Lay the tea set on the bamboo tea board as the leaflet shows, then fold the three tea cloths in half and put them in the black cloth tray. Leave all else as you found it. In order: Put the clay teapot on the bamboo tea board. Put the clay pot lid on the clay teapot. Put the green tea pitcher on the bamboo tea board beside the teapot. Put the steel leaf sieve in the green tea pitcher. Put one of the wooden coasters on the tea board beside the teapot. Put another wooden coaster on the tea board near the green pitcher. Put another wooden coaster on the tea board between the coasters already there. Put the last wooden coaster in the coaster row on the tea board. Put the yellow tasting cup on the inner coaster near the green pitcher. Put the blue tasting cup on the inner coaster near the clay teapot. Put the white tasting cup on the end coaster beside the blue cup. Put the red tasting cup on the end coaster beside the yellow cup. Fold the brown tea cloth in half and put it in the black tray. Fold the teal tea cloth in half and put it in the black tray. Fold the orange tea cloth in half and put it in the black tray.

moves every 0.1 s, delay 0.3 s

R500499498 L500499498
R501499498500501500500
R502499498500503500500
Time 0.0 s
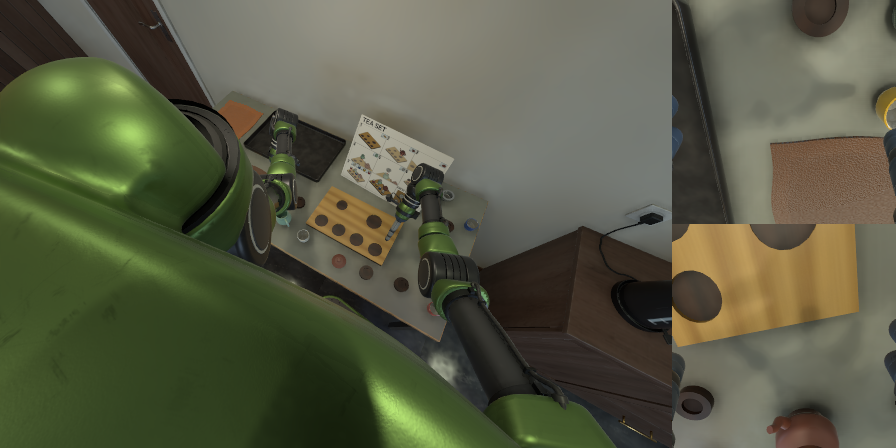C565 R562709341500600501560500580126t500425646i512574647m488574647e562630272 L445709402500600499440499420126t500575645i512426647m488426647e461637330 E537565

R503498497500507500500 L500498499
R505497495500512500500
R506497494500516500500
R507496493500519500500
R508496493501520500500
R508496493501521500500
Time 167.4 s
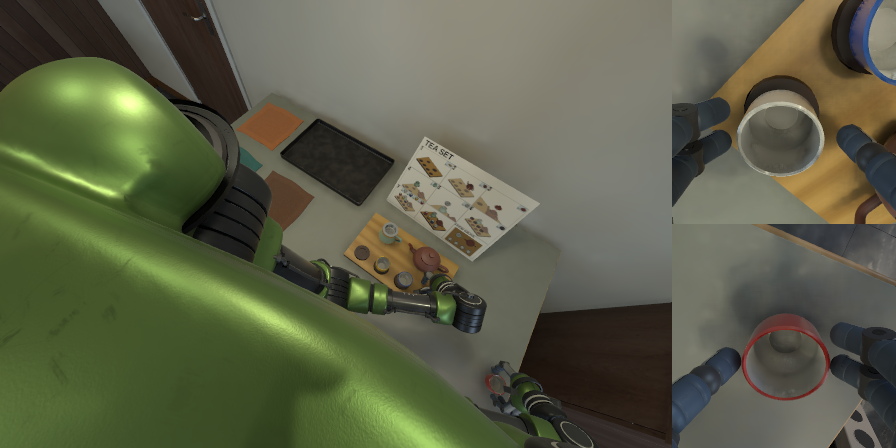C565 R625716209501600500482500402057t500463646i512537646m488537646e538656211 L579708275499600500493499600068t500543645i512458646m488458647e495651270 E537565

L498487500
Rt500504500i500495500m500495500 L498482499
Rt500499500i500495500m500501500 L498476499
Rt500503500i500498500m500498500 L498475500
Rt500507499i500496499m500495499 L499481500
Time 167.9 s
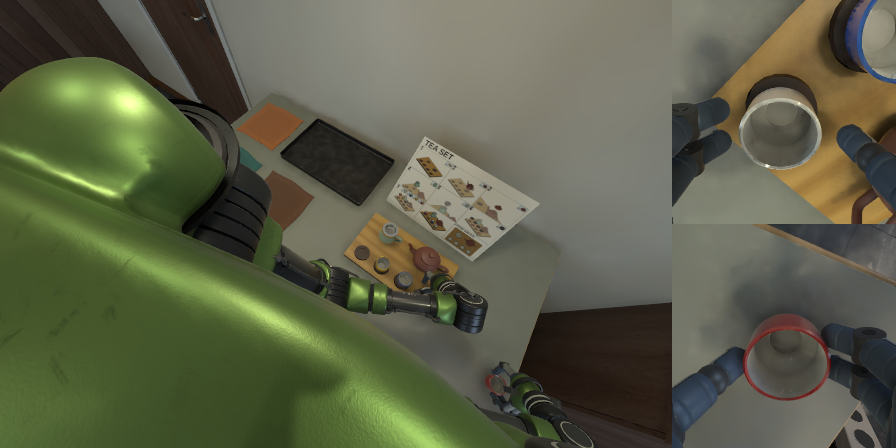C565 R625716209501600500482500402046t500469645i512531647m488532647e538656211 L579706275499600500493500600068t500543645i512458646m488458647e495652270 E537565

Rt500511497i500494498m500492498
hold
Rt500510498i500492499m500492499
hold
Rm500491499
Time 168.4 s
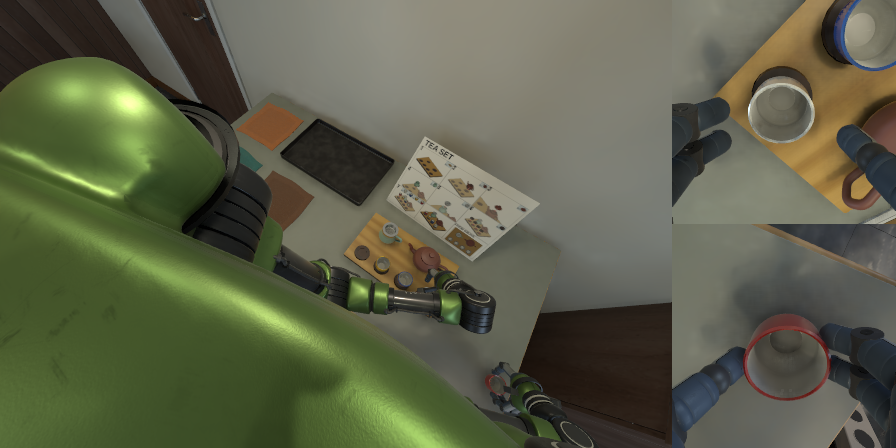C565 R625716209501600500482500402044t500470645i512530647m488531646e538656211 L579699275499600500493499600068t500543645i512458646m488458647e495651270 E537565

R499497501 L496499501
R499494501 L493499503
R500488503 L486497507
R500480504 L478495512500498500500
R499474510500498500500 L468493518500497500500
R498471519500495500500 L459491523500496500500
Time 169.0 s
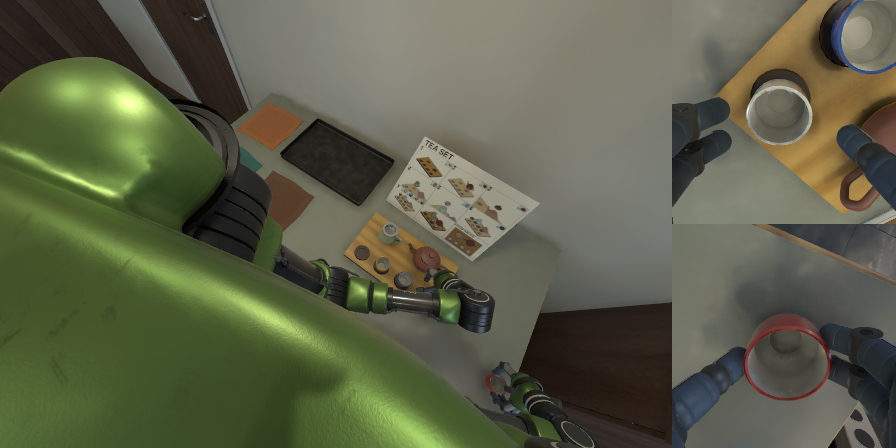C565 R625715210501600500482500402043t500471645i512530647m488531647e538656211 L578698275499600500493500600068t500543645i512458646m488458647e495652270 E537565

R496474530500491500500 L453490528500496500500
R494479539500488500500 L451490530500495500500
R493484544500486500500 L452491533500493500500
R494486547500485500500 L453494535500492500500
R494487547501485500500 L454496538501490500500
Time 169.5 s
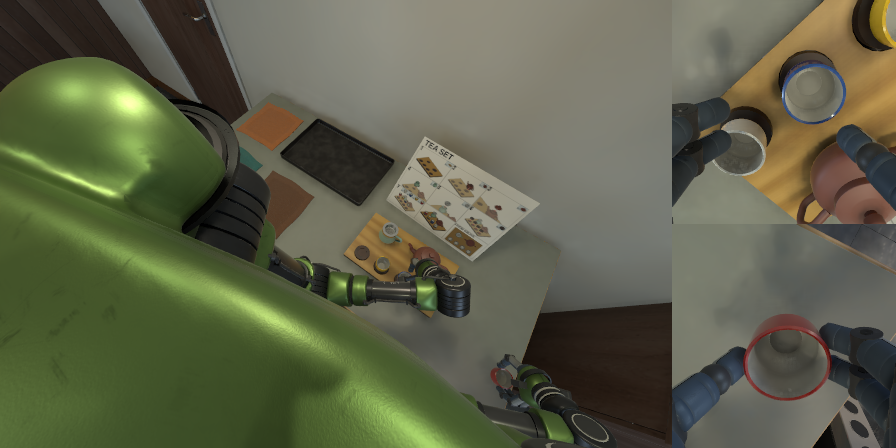C565 R625705217501600499488499401043t500471645i512530647m488531647e537656210 L564695284500600500489500599068t500543645i512458646m488458647e483655273 E537565

R494487548501485500500 L454497540501490500500
R492488547501485500500 L455497541501489501500t500499500i500501500
R491489546501484500500 L455499541500489501500
R485491542501484500500 L455499541500489501500
R476492538501483500500 L455499540501489500500
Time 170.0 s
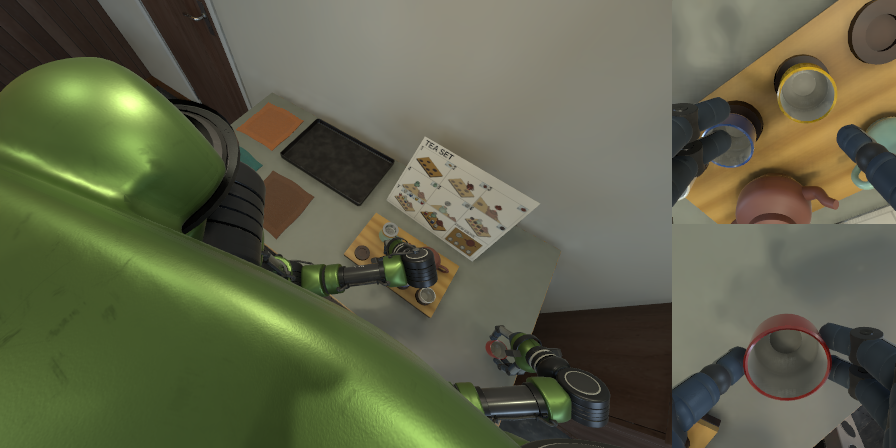C565 R623699236501600499510499400043t500471645i512530647m488531647e539656206 L545693299500600500476500597068t500543645i512458646m488458647e467657274 E537565

R467493532501482500500 L455497540501489500500m500501500
R460493528501481500500 L455497541501489500500
R456494525501481500500 L457497542501488500500t500499500i500501500
R454494524500481501500 L459498543501488501500
R454495524500481501500 L462497544501487501500t500497500i500502500m500502500
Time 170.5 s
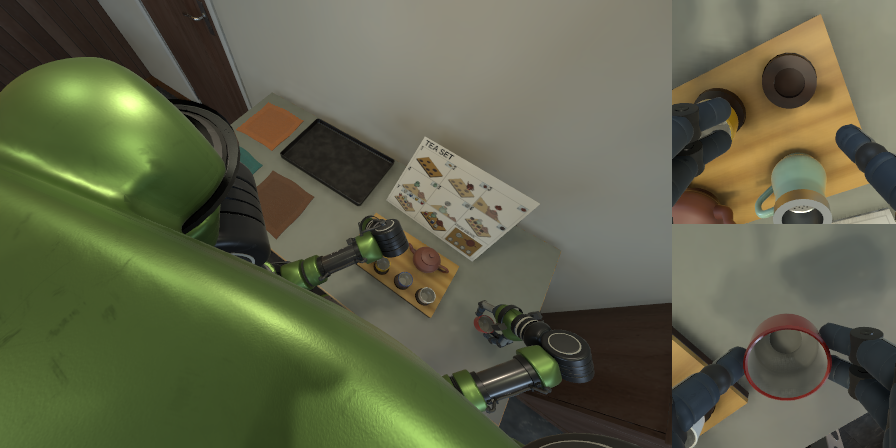C565 R614696253502600500534499406043t500471645i512530647m488531647e542656203 L527692316500600499461501592067t500543645i512458646m488458647e455656271 E537565

R455495523500481501500 L463496546501486501500t500499500i500501500m500501500
R455495523501481500500 L465495548501485500500m500501500
R455494523501481500500 L465495548501485500500
R455494523501481501500 L465495547501485501500i500501500m500501500
R455495524500481501500 L465495548501485501500
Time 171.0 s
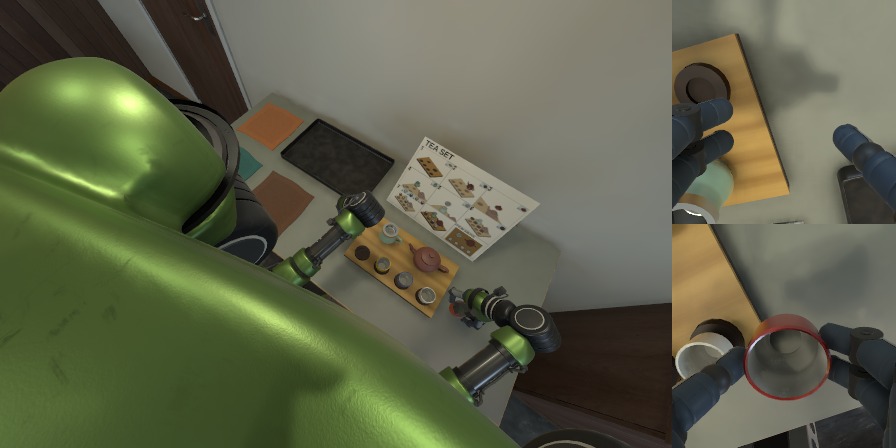C565 R596694263502600500558499419043t500471645i512530647m488531647e539655198 L510691335500600499445501583064t500541645i512460646m488460647e455656267 E537565

R456497526500482501500 L466496548501485501500t500497500i500502500m500502500
R457498528500482501500 L466496547501485501500t500499500i500501500m500501500
R458500529501482501500 L465496547501485501500t500497500i500502500m500502500
R459501530501482501500 L464496547501485501500t500500501i500501500m500501500
R460501530501483501500 L464496548501485500500
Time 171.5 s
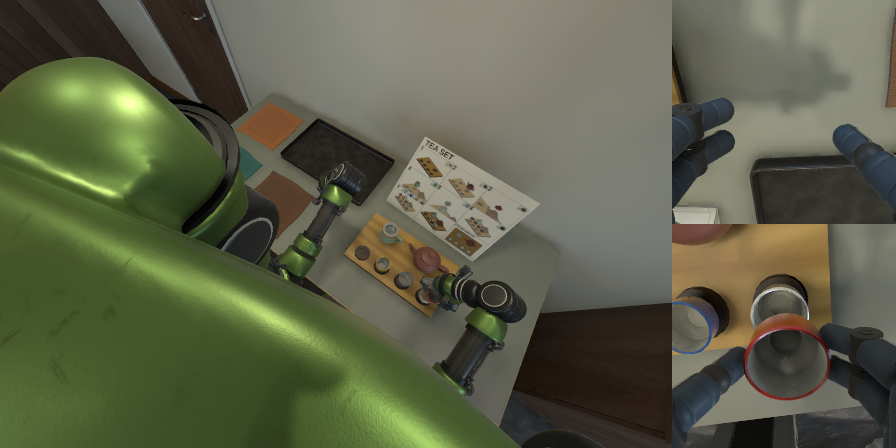C565 R577692273502600500578499437043t500471645i512530647m488531647e542655193 L496690354500600499428500569062t500540645i512461646m488461647e463657271 E537565

R461501531500483501500 L463496547501485500500
R461501531500483501500 L466496544500486500500
R461501531500483501500 L470496540500488501500t500499499
R461501531501482500500 L477496532501490501500
R461501532501482500500 L484496522501493501500
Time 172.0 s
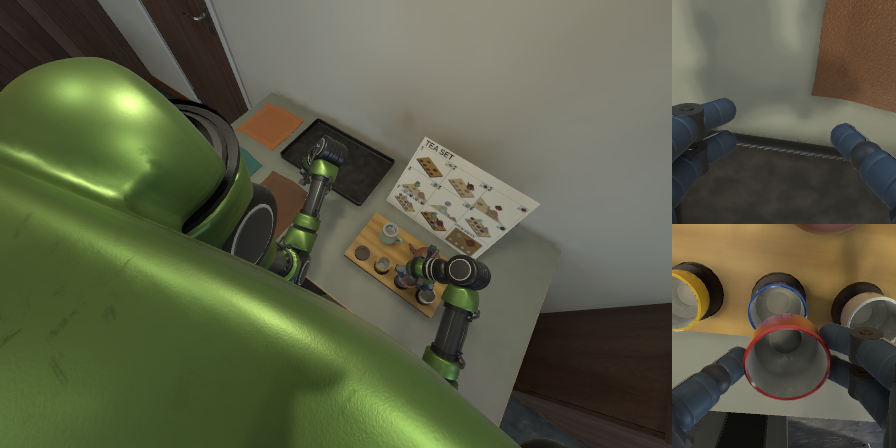C565 R562692284501600500590499457043t500471645i512530647m488531647e549656198 L482688372500600500416500554061t500540646i512462646m488462647e469656285 E537565

R461500532501482501500 L490497513
R460499531500483501500
R460500530500483501500
R461503529500484501500
R464509528501485501500
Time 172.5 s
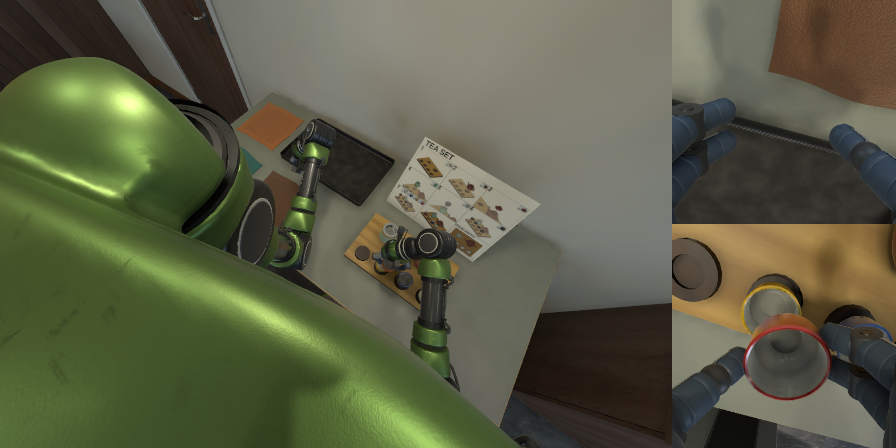C565 R544693299501600501599499484043t500471645i512530647m488531647e553657210 L473687385499600499409500542060t500538645i512462646m488462647e470654296 E537565

R468516526501487501500
R475522522501490500500
R484526515500493500500
R492524508
R497519503
